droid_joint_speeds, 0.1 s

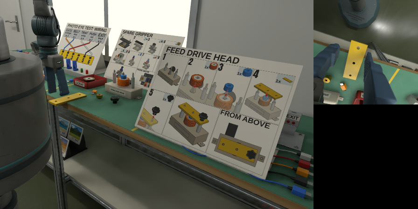R joints -34 45 133 -3 1 35, 336 207 47, 0 0 -100, -4 100 0, 66. Torso joints 306. Base. Camera -149 -643 364, 77 53 -37, 59 -81 6

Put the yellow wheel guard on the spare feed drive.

[-0.02, 0.22, -0.05, 0.18, -0.15, -0.13, 0.27, 0.000, 0.000, 0.000, 0.00]
